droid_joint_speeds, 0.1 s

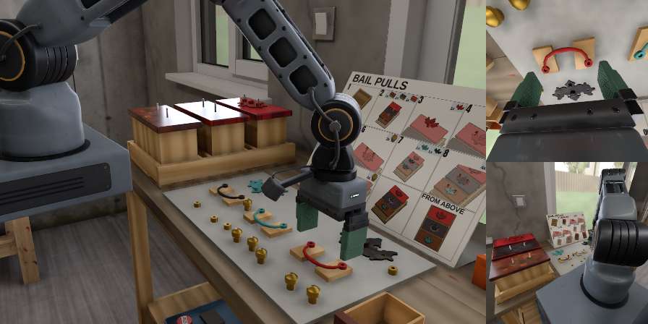R joints 51 54 87 0 39 -45, 380 -402 54, 0 0 -100, 11 99 0, 94. Torso joints 581. Base. Camera -81 -795 376, 56 76 -32, 80 -60 0

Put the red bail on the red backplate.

[0.01, 0.08, -0.02, 0.00, -0.06, -0.01, 0.00, 0.000, 0.000, 0.000, 0.00]
